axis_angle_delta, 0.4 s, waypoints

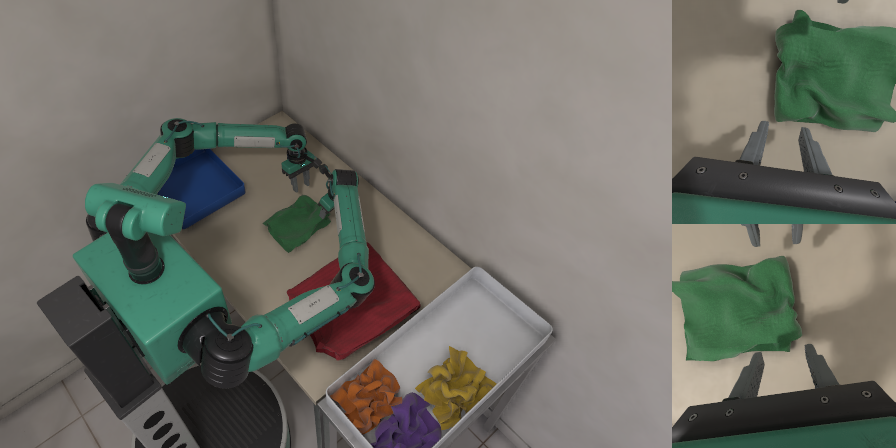R 701 82 80, -1 33 -95, 100 4 0, 53. L 710 236 76, -5 -12 -99, -100 7 4, 40. Base. Camera -114 -799 1543, 43 44 -79, 72 -69 0

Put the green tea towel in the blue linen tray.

right position: 0.7 2.2 -3.6; rotation: 0.32 0.36 -0.88 7.9
left position: -0.4 -1.2 -3.2; rotation: 0.06 1.00 -0.03 1.4
base: 0.0 0.0 0.0
